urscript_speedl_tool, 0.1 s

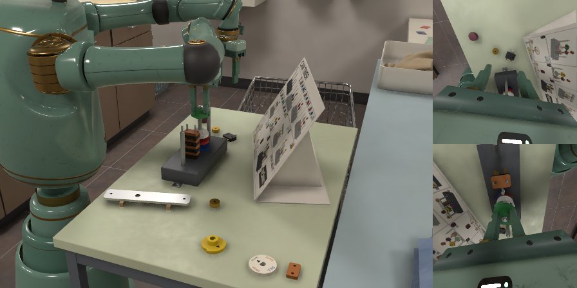R -45 496 1240, 0 100 0, -97 0 26, 23. L 36 461 1415, 0 100 0, 73 0 -68, 56. Base. Camera 662, 0 44 90, 100 0 0

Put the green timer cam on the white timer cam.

speedl(in_tool([0.009, 0.004, 0.019, 0.00, 0.00, 0.00]), a=5) # right
rq_move(228) # right
speedl(in_tool([0.000, 0.000, 0.000, 0.00, 0.00, 0.00]), a=5) # left
rq_move(124) # left
set_base([0.000, 0.000, 0.00])
